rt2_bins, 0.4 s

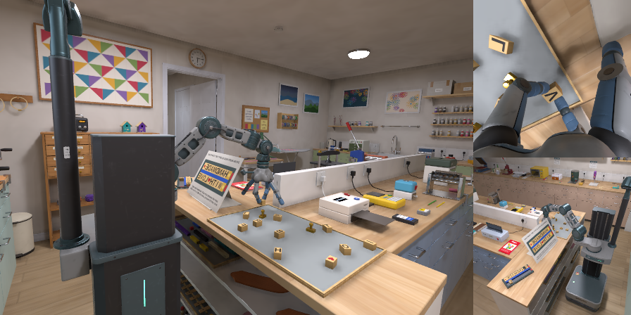R -47 -613 67, 0 0 -100, 24 -97 0, 21, tips 0 -20 158, 114 0 146, 0 20 158, -114 0 146. Base. Camera -885 166 417, 80 -59 -13, -59 -81 3

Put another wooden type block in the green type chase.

0 91 130 159 129 128 156 246 128 128 128 128 128 128 128 128 128 128 128 128 128 128 128
